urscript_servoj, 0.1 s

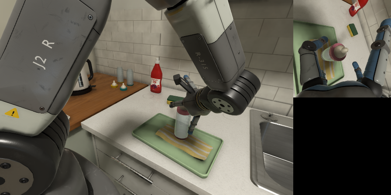R joints 41 25 116 73 57 -43, 426 -108 153, 64 51 -57, 62 -78 1, 90, tips 0 -52 123, 96 0 109, 0 52 123, -90 0 114. Torso joints 278. Camera -10 -222 384, 76 49 -43, 55 -84 2
servoj([0.7165, 0.4293, 2.0313, 1.2817, 1.0021, -0.7561])
rq_move(73)
set_thumb([0.000, -0.052, 0.123])
set_index([0.096, 0.000, 0.109])
set_middle([0.000, 0.052, 0.123])
set_ring([-0.090, 0.000, 0.114])
set_torso([0.278])

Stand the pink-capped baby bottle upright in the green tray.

servoj([0.7649, 0.3597, 2.0235, 1.2070, 1.0580, -0.6819])
rq_move(72)
set_thumb([0.000, -0.053, 0.123])
set_index([0.095, 0.000, 0.109])
set_middle([0.000, 0.053, 0.123])
set_ring([-0.094, 0.000, 0.110])
